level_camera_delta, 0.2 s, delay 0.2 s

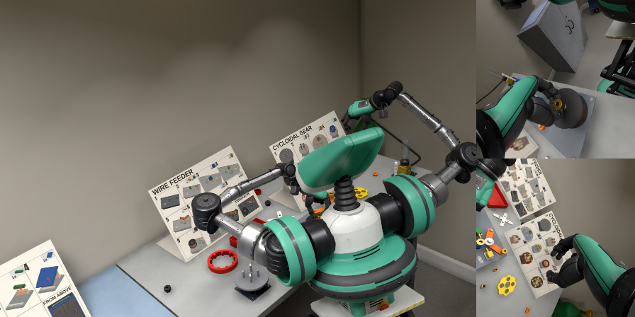R 345 833 1671, -6 95 32, -94 -16 30, 32, tips 15 23 124, 24 70 125, 6 70 125, -10 40 66, -22 39 60. L 166 1053 1456, 0 100 0, -100 0 -2, 17, tips 15 -31 124, 24 -64 126, 6 -62 125, -10 -43 56, -22 -41 51. Base. Camera 1169, -6 48 88, 99 12 0

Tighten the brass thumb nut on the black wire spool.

R500500499500500500501t500499500m500500500r500500499l500499500 L501501498500611500485t503486496i498510497m500506498r500500500l500500500 B500500500
